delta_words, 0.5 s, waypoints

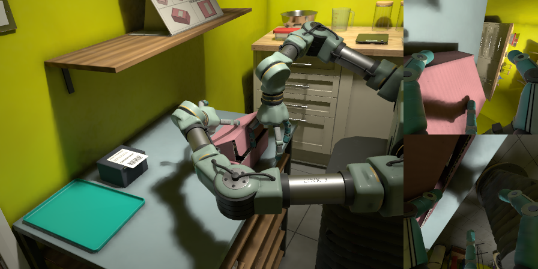R 179 522 856, 2 100 -1, 91 -2 -42, 104, tips 0 -61 147, 52 30 147, -52 30 147. L 6 483 969, 31 49 82, -37 -73 58, 134, tips 0 75 146, 65 -37 147, -66 -36 146. Base. Camera 1413, -4 48 88, 100 8 0

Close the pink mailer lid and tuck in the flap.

R left 4 up 11 away 1 tipnear 2 cw 1 tipright 3 open 6t500492499i500500500m500500500 L right 2 down 10 near 1 cw 1 tipleft 2 open 8t500500500i499500500m507469493 B500500500
